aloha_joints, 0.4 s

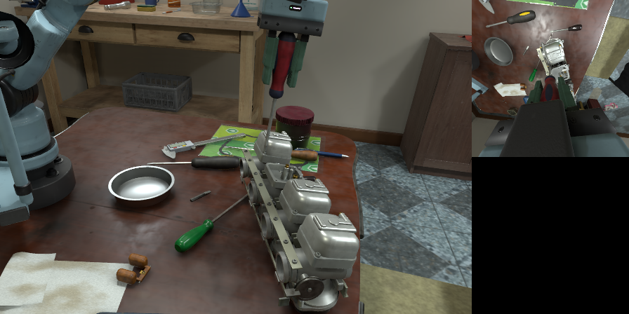R joints 34 43 71 -4 96 -95, 392 -284 261, -12 1 -99, 87 -49 -11, 31. Camera 26 -741 424, 47 74 -48, 85 -52 3
[0.600, 0.743, 1.247, -0.062, 1.673, -1.666, 0.33]

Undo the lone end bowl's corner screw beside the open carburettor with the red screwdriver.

[0.603, 0.765, 1.215, -0.052, 1.677, -2.308, 0.23]
